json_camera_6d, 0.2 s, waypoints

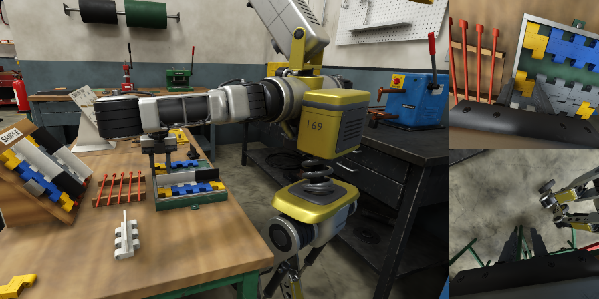R 247 -119 1110, -2 94 34, 23 34 -91, 28. L -215 71 835, -2 94 35, 95 -9 30, 38. Base. Camera 412, 2 -94 -34
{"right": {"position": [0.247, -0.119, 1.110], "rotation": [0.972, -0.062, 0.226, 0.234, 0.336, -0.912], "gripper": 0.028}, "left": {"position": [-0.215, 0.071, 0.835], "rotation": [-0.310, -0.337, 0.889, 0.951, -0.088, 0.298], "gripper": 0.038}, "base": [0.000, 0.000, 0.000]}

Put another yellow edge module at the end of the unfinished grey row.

{"right": {"position": [0.247, -0.119, 1.110], "rotation": [0.972, -0.062, 0.226, 0.234, 0.336, -0.912], "gripper": 0.028}, "left": {"position": [-0.215, 0.070, 0.835], "rotation": [-0.310, -0.337, 0.889, 0.951, -0.088, 0.298], "gripper": 0.053}, "base": [0.000, 0.000, 0.000]}
